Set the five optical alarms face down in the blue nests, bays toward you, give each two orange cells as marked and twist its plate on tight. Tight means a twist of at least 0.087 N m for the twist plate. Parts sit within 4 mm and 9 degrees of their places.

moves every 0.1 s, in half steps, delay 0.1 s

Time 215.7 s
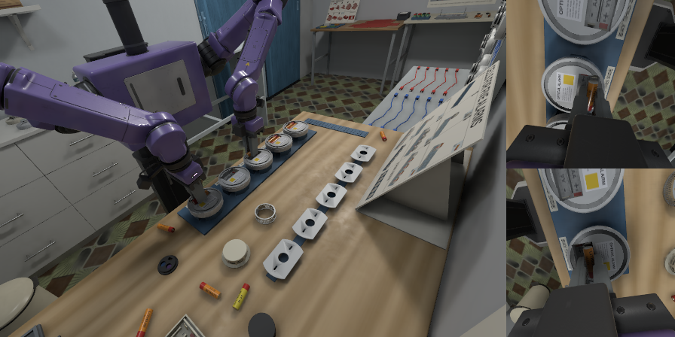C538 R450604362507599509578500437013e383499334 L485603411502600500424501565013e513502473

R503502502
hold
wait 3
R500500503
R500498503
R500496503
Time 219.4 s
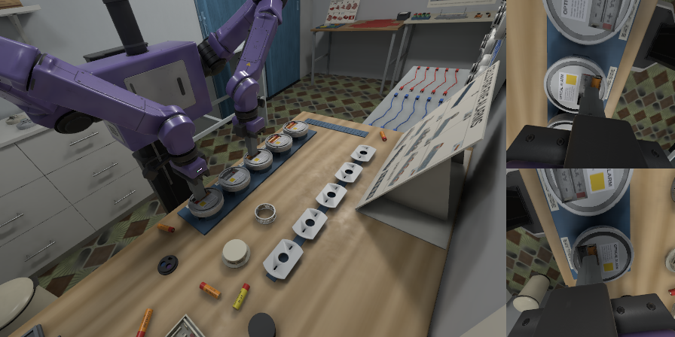C538 R450605363499600499578500437000e391494339 L485604410502600500423501564000e513502472

R502508501 L498508499
hold
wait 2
R502504501 L501504498
R502502501 L501500498
R502494501 L501492498
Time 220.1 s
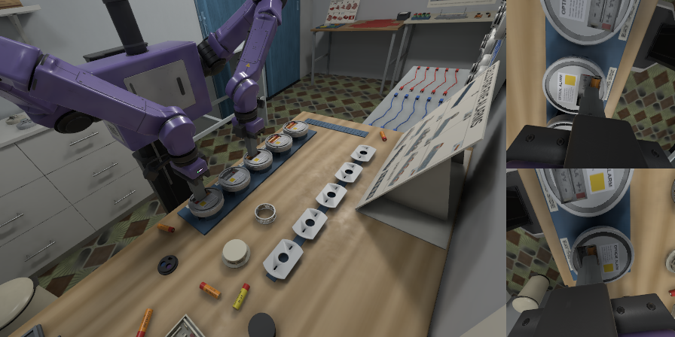C538 R450605363500600499578500437000e392494340 L485604410502600500423501564000e513502472

R502486501 L506484499
R498480499500504500500e484494498 L522476501500498500500
R492478497500510500514 L541476509498494499514e508504539
R486482492500520500506 L572482515498492499507e514512554
R483486489500528500508 L597490519498488496500e518520562
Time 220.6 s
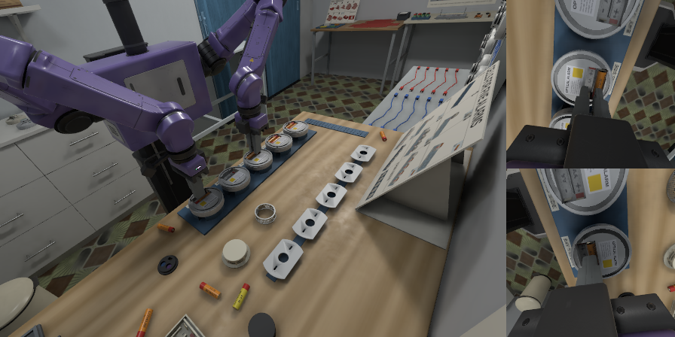C538 R449602363500600499576500434012e390494340 L489600411502600500422502563014e513501475

R483492487500536500500 L617496519498486496500
R479496484500542500503 L622500518498484496505
R477500485500544500500 L627500519498482496500
R477502485500546500500 L629502523499482494503
R478502486499544502500 L632500526499482494500e511526539
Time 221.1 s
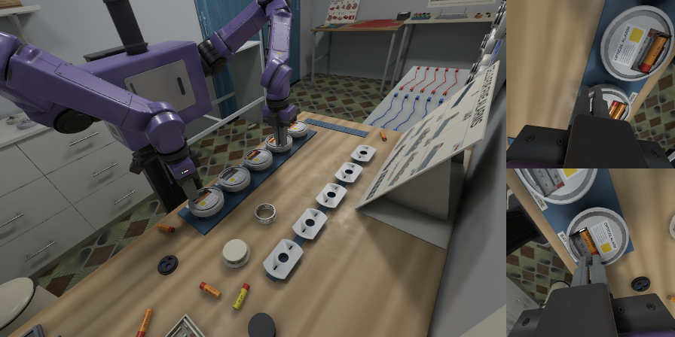C538 R446601360500600500555500417008e385490341 L513600415504600498416504554011e517506488

R478500486499544502505 L633500527499482494500e512528534
R479500484499546502500e489486511 L636498529499482494500e511528529
R481500485500546500500e486488512 L638496528499482494505e510526520
R479500484500546500500 L636496526499484494500
R477500485500544500505 L633498524496484495500
